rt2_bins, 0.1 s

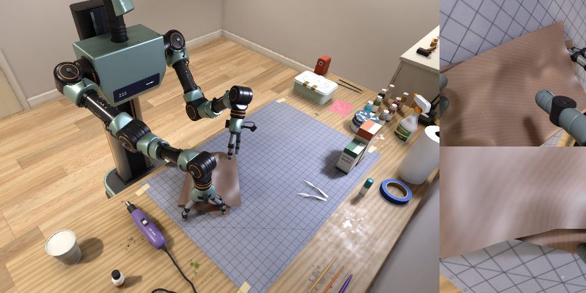R 686 -125 14, 10 -6 -99, 47 88 0, 126, tips 0 -71 145, 12 81 143, -12 69 146. L 598 108 99, 29 -44 -85, 42 -74 52, 83, tips 0 30 145, 12 -69 147, -12 -70 147. Camera 1114 -515 916, -49 52 -70, 70 71 4

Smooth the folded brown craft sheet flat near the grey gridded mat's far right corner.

0 129 128 129 132 134 128 0 128 128 128 128 128 128 128 128 128 128 128 128 128 128 128 87 128 128 128 128 128 128 128 128 128
